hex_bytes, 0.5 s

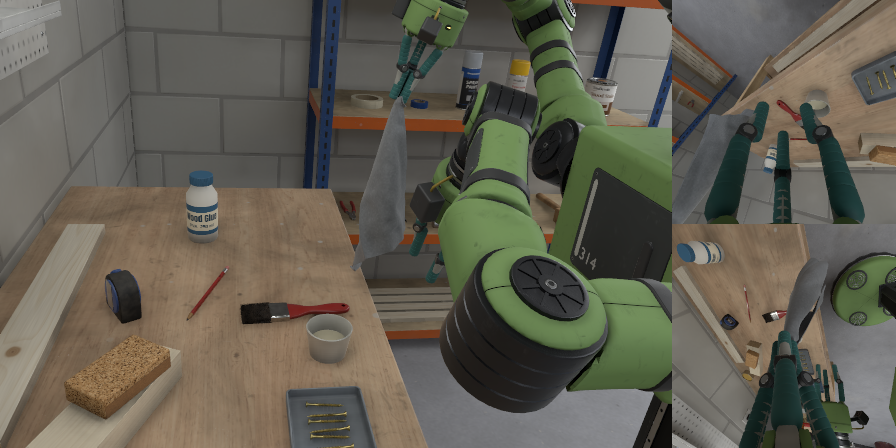R 113 189 887, -30 95 6, 89 26 38, 4. L 155 356 666, -13 93 35, -9 34 -94, 40. Camera 538, 3 43 90, 100 -7 0

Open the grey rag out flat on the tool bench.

800800800800800800EFE8008008008008008009BC
